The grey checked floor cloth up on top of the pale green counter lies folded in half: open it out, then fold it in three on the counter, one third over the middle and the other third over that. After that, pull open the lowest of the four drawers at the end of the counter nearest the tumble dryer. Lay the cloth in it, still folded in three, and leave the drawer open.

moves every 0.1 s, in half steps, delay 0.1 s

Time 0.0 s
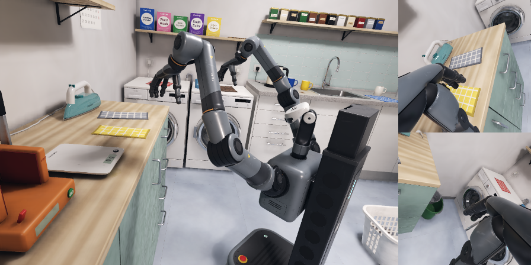C522 R541552565500600500430500571096t517487622i529606624m506607625r482607621e623564548 L473557462501600501571500429096t517513622i529394623m506393625r482393621e525580404

hold
R500498500 L500498500
R500490500e500490500 L500490500e500490500
R500480500e500480502 L500482500e500482500
R502472500e502472502 L502472500e500472498
R502466500e502464502 L502464500e500466500
R500456500e498458498 L500456500e500458502
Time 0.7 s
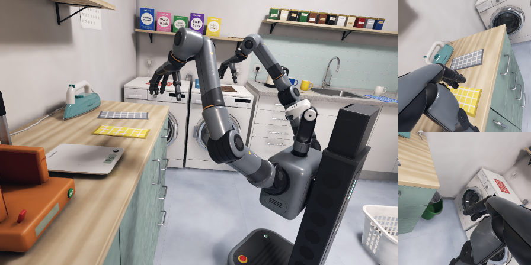C522 R541548565500600500430500571096t517487622i529606624m506607625r482607621e623560548 L473553462501600501571500429096t517513622i529394623m506393625r482393621e525576404

R500448500e492456493 L500450500e501452504
R500446500e492456490 L500446500e502450508
R500454500e497456495 L500452500e501454504
R500460500e502458500 L500460500e500458500
R500460500e502460502 L500460500e500460498
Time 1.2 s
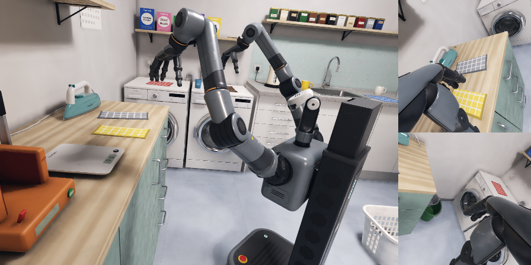C522 R541535565500600500430500571096t517487622i529606624m506607625r482607621e621548546 L473540462501600501571500429096t517513622i529394623m506393625r482393621e525564405

R500458500e500458500 L500458500e500458500
R500456500e500458498 L502456500e500458500
R502458500e500458502 L502460500e500460498
R502458500e500460502 L500460500e500458500
R500460500e500460502 L500460500e500460500
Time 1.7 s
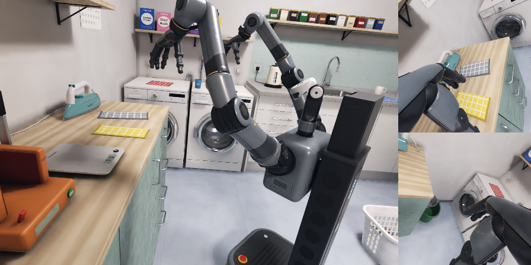C522 R541523565500600500430500571096t517487622i529606624m506607625r482607621e621537546 L474529462501600501571500429096t517513622i529394623m506393625r482393621e525552405

R500458500e500458498 L500456502e500458502
R500460502e502458500 L500458500e500460500
R500458500e500458500 L500458500e500458500
R500460500e501460504 L500462500e500460498
R500460500e500460502 L500460500e500460498
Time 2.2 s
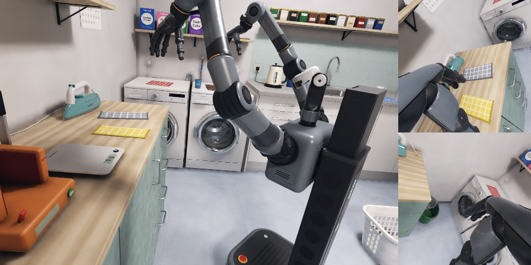C522 R541512565500600500430500571096t517487622i529606624m506607625r482607621e621525546 L473517462501600501571500429096t517513622i529394623m506393625r482393621e525541405

R500458500e500458500 L500458500e500460500
R500458500e502458500 L502458500e500458500
R502458500e500458500 L502458500e500458500
R502460500e500460502 L500460500e500460500
R500460500e500460502 L500460500e500460500
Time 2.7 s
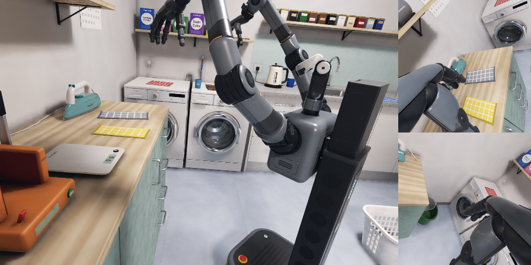C522 R541501565500600500430500571096t517487622i529606624m506607625r482607621e621514546 L474506462501600501571500429096t517513622i529394623m506393625r482393621e525530405

R500460500e500458500 L500460500e500460500
R500458500e500458498 L500458500e500458500
R500458500e500458502 L500458500e500458500
R500464500e506458509 L502464500e499462494
R500474500e511464514 L500474500e498470490
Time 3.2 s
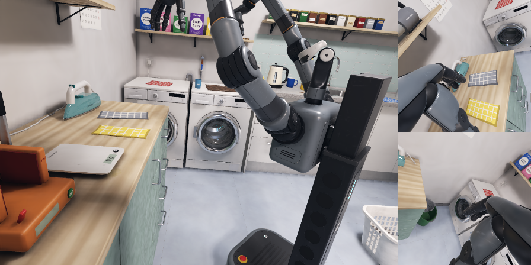C522 R541489565500600500430500571096t517487622i529606624m506607625r482607621e621503546 L473495462501600501571500429096t517513622i529394623m506393625r482393621e525518405

R500482500e508476507 L500482500e499480494
L500490500
hold
hold
hold
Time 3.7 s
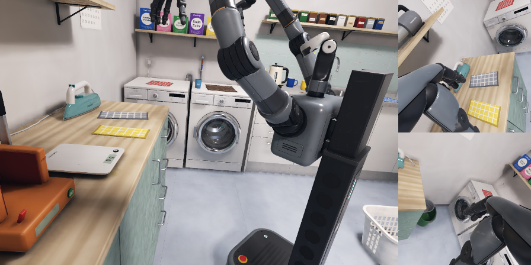C522 R541486565500600500430500571096t517487622i529606624m506607625r482607621e623498548 L473491462501600501571500429096t517513622i529394623m506393625r482393621e525514404

R502498500 L482536529500488500500t500499500i500501500m500501500r500501500
L461574558502478500500t500496501i500504501m500505500r500505500
L450590570502474500500
L450588570502474500500t500494501i499505501m500505500r500505500
L454588570502474502500t500494501i500503501m500500501r500504500
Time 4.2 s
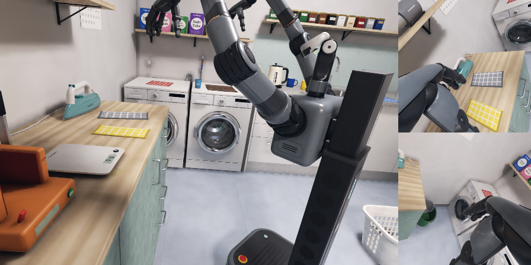C522 R541485565500600500430500571096t517487622i529606624m506607625r482607621e623497548 L467503472501600501580500439096t517510623i529397624m506397625r482397621e522518403

L456586569502474502500t500490502i500505501m500501500
L455586567502472502500t500498501i500501500
L453586568502472502500t500502500m500503500
L454588570502474502500m500502500
L454588570502474502500
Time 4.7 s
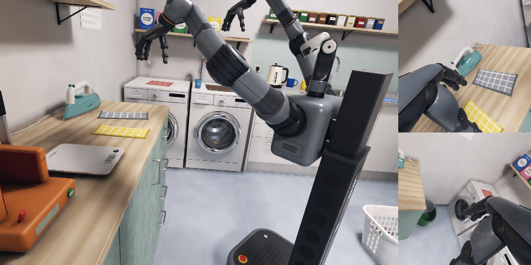C522 R541485565500600500430500571096t517487622i529606624m506607625r482607621e623497548 L454526490500600502592501462087t517503624i528401625m506399625r483401621e517519409

L454588570502472502500
L454586570504472501500e482494565
L453586568504474501500e482496576
L453586568502474502500e482504584
L453586568502472502500e481514590
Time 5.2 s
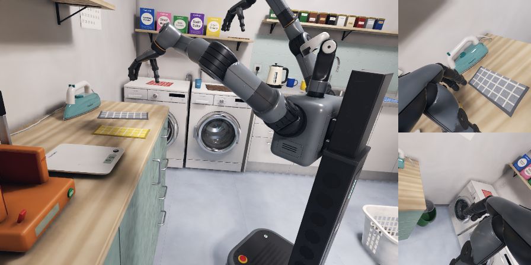C522 R541485565500600500430500571096t517487622i529606624m506607625r482607621e623498548 L441550509499600504599501486089t517506624i528401625m506400625r483401621e512518426

L455584565502474502500e483522592
L461580554502478502500e485528583
L469576544500482502500e489532570
L475572534500484502500e492534557
L479568527502486502500e493534551
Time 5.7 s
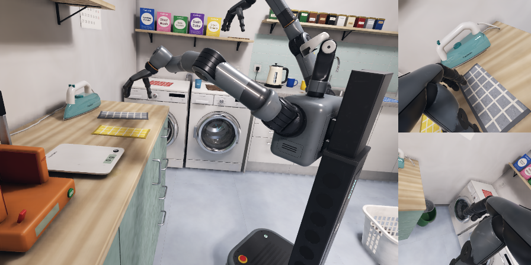C522 R541486565500600500430500571096t517487622i529606624m506607625r482607621e623497548 L429573525499600504600501508089t517506624i528401625m506400625r483401621e508524449

L479568525500486502500
L481564525500488502500
L489540515500492502500
L497512505
hold
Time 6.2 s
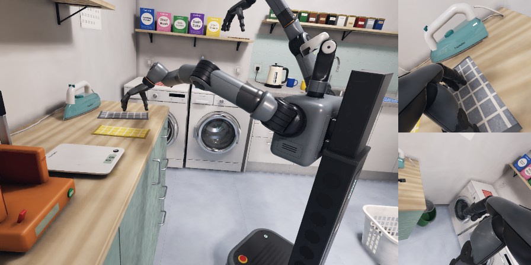C522 R541486565500600500430500571096t517487622i529606624m506607625r482607621e623498548 L424590531498600505598501520089t517506624i528401625m506400625r483401621e506534461

hold
hold
hold
L491514498
L485528495
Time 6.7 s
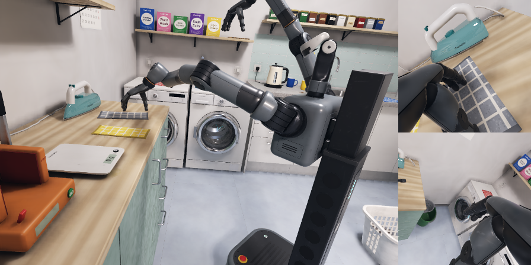C522 R541486565500600500430500571096t517487622i529606624m506607625r482607621e623498548 L424590531497600505598502520089t517506624i528401625m506400625r483401621e506534461

L489530496
L496522501
L502520502
L502518500
hold
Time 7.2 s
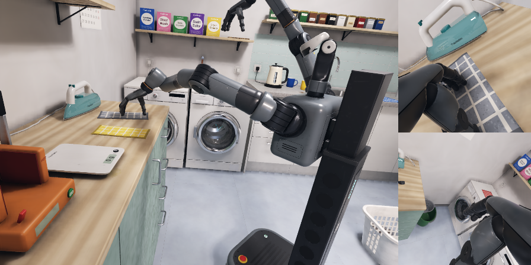C522 R541485565500600500430500571096t517487622i529606624m506607625r482607621e623498548 L422596531497600505598502520089t517506624i528401625m506400625r483401621e505537462

hold
hold
hold
hold
L510514490498520500500t499501500
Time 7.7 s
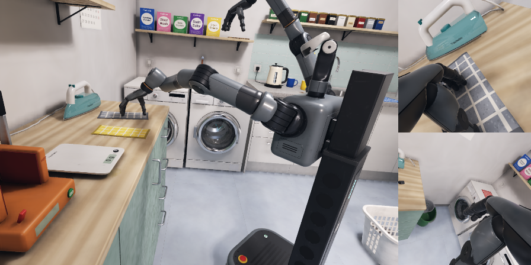C522 R541485565500600500430500571096t517487622i529606624m506607625r482607621e623498548 L422596531498600505598501520088t517505624i528401625m506401625r483401621e505538462

L518512480498540500500e489472431
L520512471500548500500t498501499e491472420
L520512469500548500500
L516512470498548500500
L515510474500548500500
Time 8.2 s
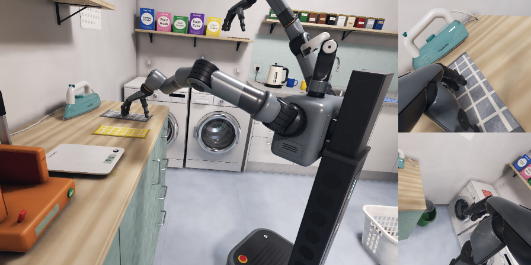C522 R541485565500600500430500571096t517487622i529606624m506607625r482607621e623497548 L427596526499600506599502484089t518506623i528401625m506400625r483401621e504533447

L513510475500548500500t498500500m500501500
L512510473500546500500
L510510473500546500500t497500500
L507510474500548500500m500501500e501504467
L505510476500548500500
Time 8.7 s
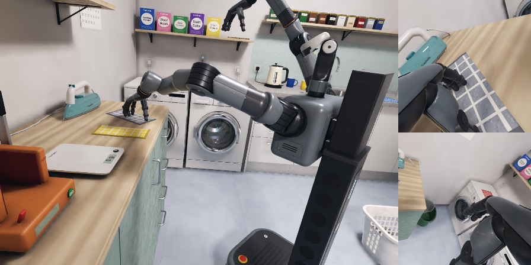C522 R541485565500600500430500571096t517487622i529606624m506607625r482607621e623497548 L430596519501600506582502443089t517506623i528401625m506401624r483401621e503533432

L503510477500548500500
L501510477500548500500t499499500
L500510480500546500500
L500510482500546500500
L499510484500548500500t499499501
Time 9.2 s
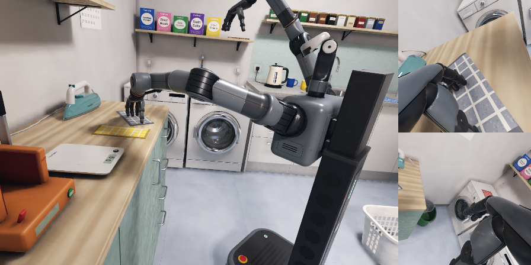C522 R541485565500600500430500571096t517487622i529606624m506607625r482607621e623497548 L431596514504600504550502414088t516506623i528401625m506401624r483401621e502537428

L499510486500548500500
L499510486500548498500
L497510488500548498500
L496510491502544500500
L497510495502528500500
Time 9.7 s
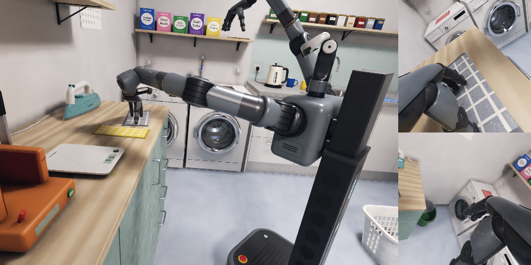C522 R541485565500600500430500571096t517487622i529606624m506607625r482607621e623497548 L431596511505600502509501400088t516506624i528401625m506401624r483401621e500544434

L497510497500512500500t499499500m500499500
Lt499499499
hold
L500508498
L498498502502498498500e504492501
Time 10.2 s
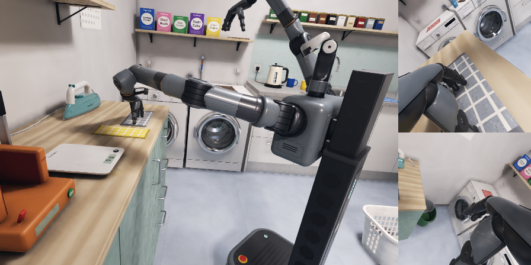C522 R541485565500600500430500571096t517487622i529606624m506607625r482607621e623497548 L431596510505600502500502400089t517506623i528401625m506400624r483401621e499546438

L497486505500496498500
L497474505500496500500
L499472504t501500501
L500482502500498502500
L500494500500498500500
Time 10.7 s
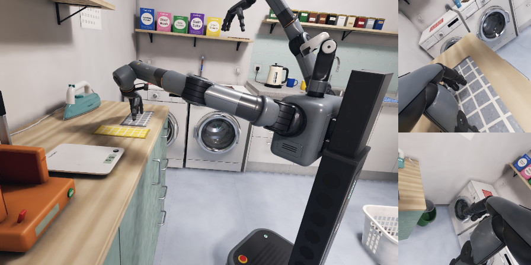C522 R541485565500600500430500571096t517487622i529606624m506607625r482607621e623497548 L431591512505600502503502400089t516506623i528401625m506400624r483401621e500544439

hold
hold
L497498507500476500500t500498500i500503500m500503500r500503500
L494492511500452502500t500492500i499508500m500509500r501508500
L495488513500442502500t500489500i499511500m500512500r501512500
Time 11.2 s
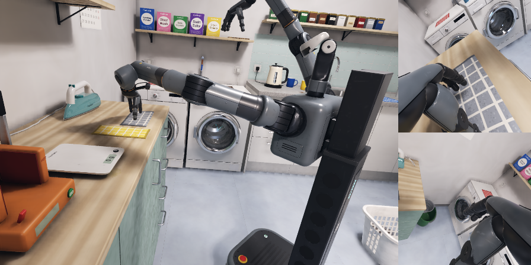C522 R541486565500600500430500571096t517487622i529606624m506607625r482607621e623497548 L430591513505600502516501401086t517504624i528403625m506402624r483402621e500543437

L493490514500442500500t500490499i499511499m500512500r501512500e513466475
L493492516500442500500t500491499i499511499m500512500r501512500
L493494516500442502500t500490500i499510500m500510500r500505500
L493498516500442502500t500496500i500503500m500502500r501506500
L493498516500442502500i500502500m500501500r500502500
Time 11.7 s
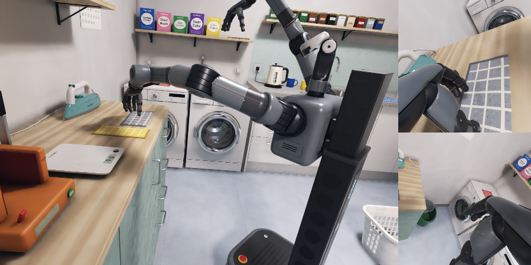C522 R541485565500600500430500571096t517487622i529606624m506607625r482607621e623497548 L428589516503600504566501425053t517489624i527419624m506420624r484418621e503534431

L494502518500442502500r500503500e508478525
L494506520500442502500t500495500i500504500m500503500e508480535
L494506520500442502500t500498500i500502500m500502500e505486542
L494508520500442502500t500497500m500501500e502492549
L494508520500442502500t500492499i500504500m500503500e502498557
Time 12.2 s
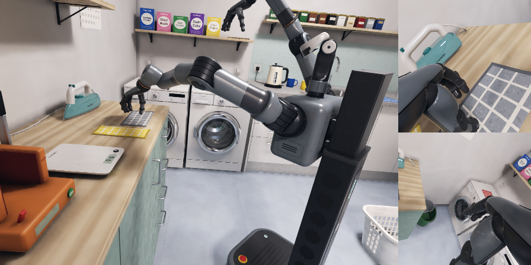C522 R541485565500600500430500571096t517487622i529606624m506607625r482607621e623498548 L426590521500600505595502470048t517486624i526422624m506421624r485421621e505529438

L496508519500446502500t500498500i500501500m500501500e505500560
L499506513500466500500t500501500i500499500
L499502504500488500500
Lt500502500
hold
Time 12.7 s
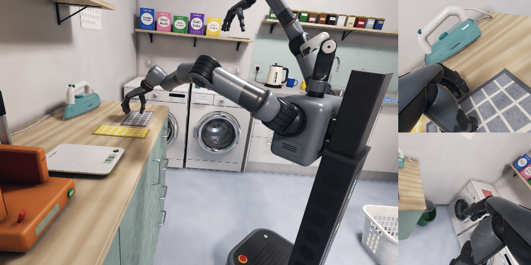C522 R541486565500600500430500571096t517487622i529606624m506607625r482607621e623497548 L425591525497600505600503501046t517485623i526422624m506422624r485421621e505529449

hold
hold
L500510502500498500500
L502522502
L502528500
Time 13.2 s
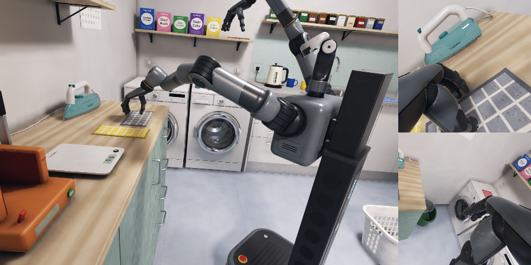C522 R541485565500600500430500571096t517487622i529606624m506607625r482607621e623497548 L425593525497600505600503502046t517485623i526421624m506422624r485421621e505530450

L500524500
L500514500
hold
hold
hold
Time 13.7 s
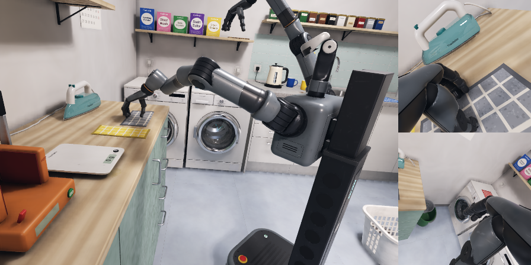C522 R541485565500600500430500571096t517487622i529606624m506607625r482607621e623497548 L425596525497600505600503502046t517484623i526421624m506422624r485421621e505531450

L502508500t500495500i499505500m500505500r501506500
L504508501t500489500i499511500m500511500r501511500
L506508501t500488500i499511500m500512500r501512500
L506508499t500489500i499510500m500510500r500505500
L504508499498498502500t501496500i500501500m500501500r500504500
L504508499t501490498i500505499m500502499r500505500
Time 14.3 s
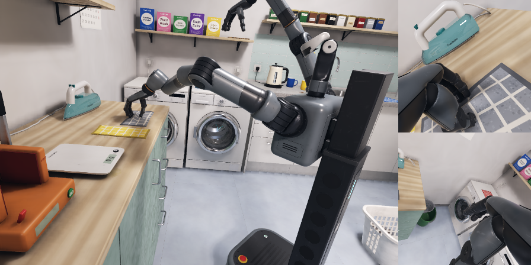C522 R541485565500600500430500571096t517487622i529606624m506607625r482607621e623497548 L426596525497600505600503502027t516476624i525433624m506432624r486432621e505531449

L504508499t502484496i499507498m500504499r501506500
L504508499
L504506499500500502500i500505499r500503500e495508489
L506504501t500495499i500504500m500504500r500503500e493512487
L506502499r500503500e496504493
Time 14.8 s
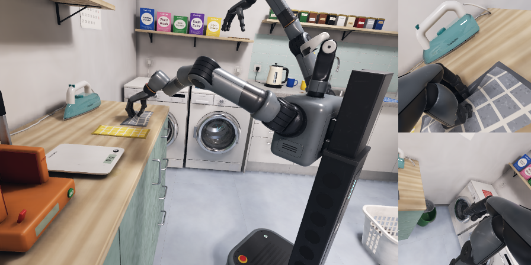C522 R541485565500600500430500571096t517487622i529606624m506607625r482607621e623498548 L427596525495600505600505503005t518460620i525440623m506437623r486438621e504531448

L506502499t500500501i500502500
Lt500502501m500502500r500503500
Lt500504502i500499501r500503500
Lt499504502m500501501
Lt499505501i500498501m500500501r500502500
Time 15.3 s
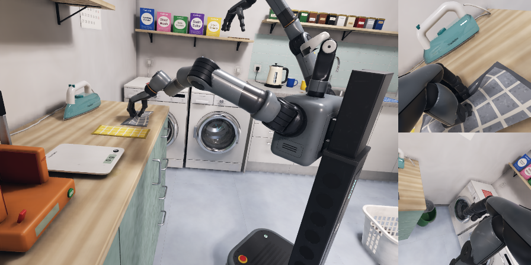C522 R541485565500600500430500571096t517487622i529606624m506607625r482607621e623497548 L428596525495600505600505503003t518461621i525442623m506440623r486442621e504531447

Lt499504501r500502500
Lm500500501
Lt500500501i500501500m500501500
L500502500t500495499i500503499m500502500
L500500500t501490497i499506498m500504499
L500498500t501488496i499507498m500504499r500501500
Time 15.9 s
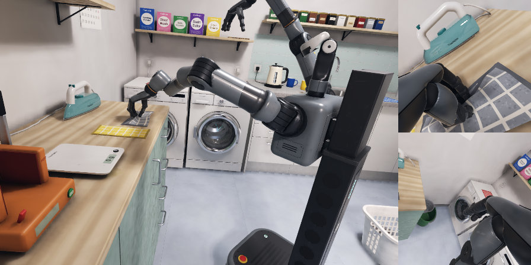C522 R541485565500600500430500571096t517487622i529606624m506607625r482607621e623497548 L428596525495600505600505503004t517462622i524443623m506441624r487445621e504531447

hold
Lm500503499
L500498500t501490497r500501500
Li500505498m500504499r500501500
hold
Li500506498r500501500
Lt501490496r500501500
hold
hold
hold
Lr500501500
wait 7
L502478500
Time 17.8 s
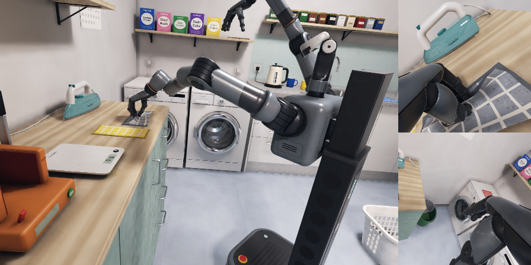C522 R541485565500600500430500571096t517487622i529606624m506607625r482607621e623497548 L428595525495600505600505503000t517460622i524444623m506443624r487448621e504531447

L506456499
L514450499500500498500
L525454501
L533460501499500496500
L537466502499500496500m500504498
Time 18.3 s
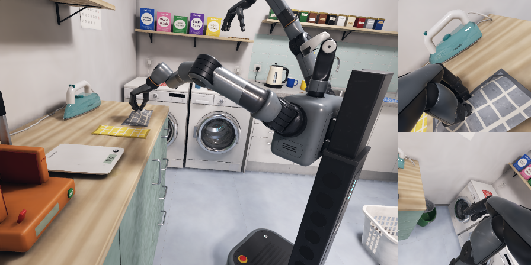C522 R541485565500600500430500571096t517487622i529606624m506607625r482607621e623497548 L431586525496600505600504503000t517460622i524444624m506443624r487448621e505528445

L541474501499500496500
L543480501499500496500
L527488500e508486492
L510496500
hold
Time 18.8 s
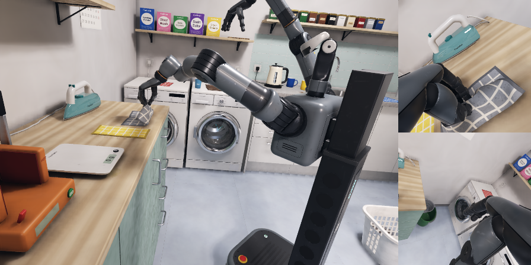C522 R541485565500600500430500571096t517487622i529606623m506607625r482607621e623497548 L441580525499600505600501503000t517460622i524444624m506443624r487448621e507523441

hold
hold
hold
hold
hold
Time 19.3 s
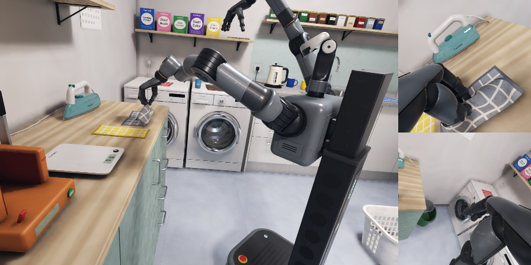C522 R541485565500600500430500571096t517487622i529606624m506607625r482607621e623497548 L442580525499600505600501503000t516460622i524444624m506443624r487448621e508523441

hold
hold
hold
hold
hold
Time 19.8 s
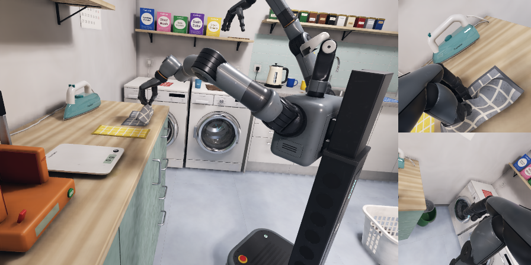C522 R541485565500600500430500571096t517487622i529606624m506607625r482607621e623497548 L442580525499600505600501503000t516460622i524444624m506443624r487448621e508523441

hold
hold
hold
hold
hold
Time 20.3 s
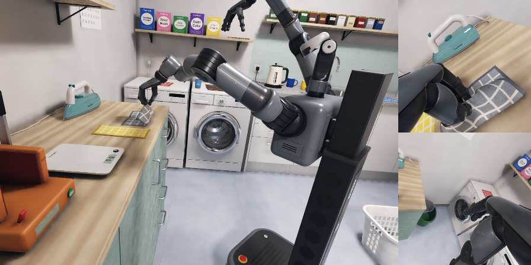C522 R541485565500600500430500571096t517487622i529606624m506607625r482607621e623497548 L442580525499600505600501503000t516460622i524444624m506443624r487448621e508523441

hold
hold
hold
hold
hold
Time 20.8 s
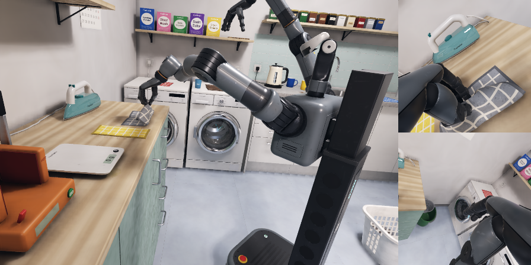C522 R541485565500600500430500571096t517487622i529606624m506607625r482607621e623497548 L442580525499600505600501503000t516460622i524444624m506443624r487448621e508523441

hold
hold
L518498500501500496500
L539496502502500489500
L548500502501500487500
L545508500500500490500
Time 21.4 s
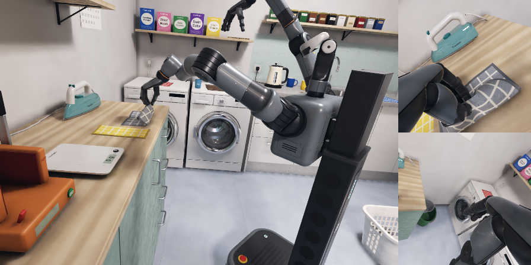C522 R541486565500600500430500571096t517487622i529606624m506607625r482607621e623497548 L446579525503600505600497503000t516460622i524444624m506443624r487448621e508523440

L541518499500500490500
L539524500500500490500
L535532501500500490500
L531534501500500490500
L527536500e500502500
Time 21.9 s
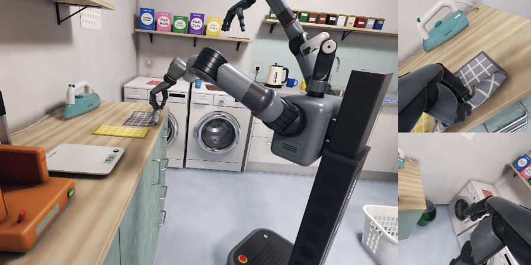C522 R541485565500600500430500571096t517487622i529606624m506607625r482607621e623497548 L457585525512599506599488503000t516460622i524444624m506443624r487448621e508523437

L522536499
L521532502501500506500
L520528500501500512500
L512516499
L504504499
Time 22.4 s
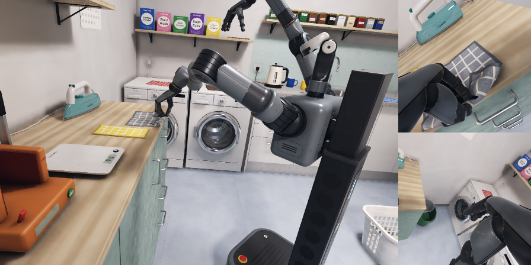C522 R541485565500600500430500571096t517487622i529606624m506607625r482607621e623498548 L463594526510599506599490503000t516460622i524444624m506443624r487448621e507524437

hold
L500500500
Lm500504499
Lt501498499i500500499m500499500r499494500
Lt501512501i501489501m500489501r499486501
Lt500521502i502483501m500482500r498481500
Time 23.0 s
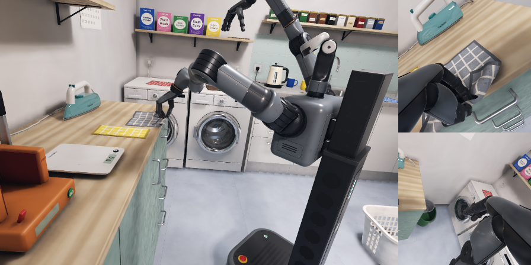C522 R541485565500600500430500571096t517487622i529606624m506607625r482607621e623498548 L464594526509599506600490503001t517460622i524444623m506442624r487445621e507524437

Lt500522502i502482501r498481500
Lt500514501m500490500r499488499
Lt500506500
hold
hold
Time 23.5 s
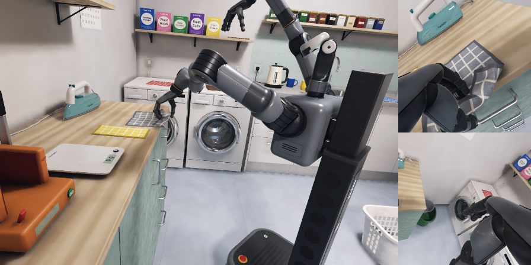C522 R541485565500600500430500571096t517487622i529606624m506607625r482607621e623498548 L464594526509599506600490503041t517482624i526425624m506424625r485424621e507524437

hold
hold
hold
hold
L500472500t500505500i501494500m500494500r499494500
L498446500500502502500t500511500i501489500m500489500r499489500
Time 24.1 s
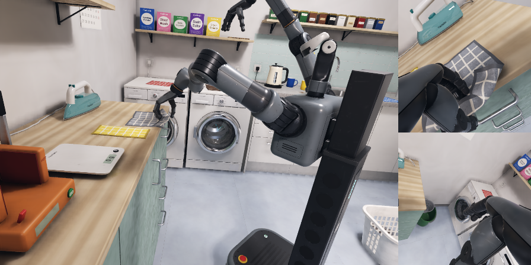C522 R541485565500600500430500571096t517487622i529606624m506607625r482607621e623498548 L464594526510599506599490503042t517483624i526424624m506424625r485424621e507524437

L492444500499512504500t500516500i502484500m500484500r499485500
L483458498497524505500t500518500i502483500m500483500r498483500e505490487
L471474496495542505500t500516500i501485501m500484500r499484500e502498479
L462486496495556507500t500511500r499490500e498508472
L460494494496560509500i500496500r499495500
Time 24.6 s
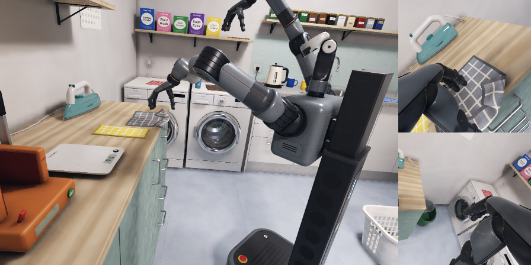C522 R541485565500600500430500571096t517487622i529606624m506607625r482607621e623497548 L459582525506600501598494479088t517505624i528400625m506401625r483401621e509522433

L458496495496560509500i500499500
L458500495496562509500
L456502495496562511500
L456508495495560513500
L454512496495560515500e493514504
